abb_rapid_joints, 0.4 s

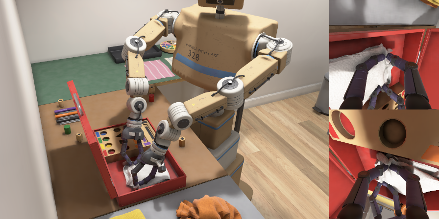R joints 86 -5 -116 52 -43 -6 -5, 565 -23 31, 43 21 -88, -85 43 -31, 0, tips 0 3 144, 0 19 144. L joints 77 -2 -91 32 -47 -11 -88, 616 78 30, 46 -21 -87, 78 -38 50, 0, tips 0 13 146, 0 -4 145. Torso joints 503. Base. Camera 1200 677 905, -64 -53 -55, -64 77 1
T_ROB_R: MoveAbsJ [85.8,-5.4,-116.2,51.7,-42.8,-5.6,-5.1], vmax, fine, tool0;
T_ROB_R: g_MoveTo 0.0;
T_ROB_R: Set_thumb [0.0,2.6,143.9];
T_ROB_R: Set_index [0.0,18.8,144.4];
T_ROB_L: MoveAbsJ [76.7,-2.3,-90.9,31.8,-47.1,-10.9,-87.5], vmax, fine, tool0;
T_ROB_L: g_MoveTo 0.4;
T_ROB_L: Set_thumb [0.0,12.8,145.7];
T_ROB_L: Set_index [0.0,-4.2,144.6];
Set_torso [502.7];
Set_base [0.0,0.0,0.0];

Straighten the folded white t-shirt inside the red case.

T_ROB_R: MoveAbsJ [90.0,-4.3,-113.7,52.3,-46.7,-1.6,-5.1], vmax, fine, tool0;
T_ROB_R: g_MoveTo 35.0;
T_ROB_R: Set_thumb [0.0,-26.2,145.7];
T_ROB_R: Set_index [0.0,27.8,146.5];
T_ROB_L: MoveAbsJ [82.3,-12.5,-97.3,12.6,-51.6,2.0,-88.8], vmax, fine, tool0;
T_ROB_L: g_MoveTo 37.3;
T_ROB_L: Set_thumb [0.0,28.6,146.0];
T_ROB_L: Set_index [0.0,-28.2,146.7];
Set_torso [497.8];
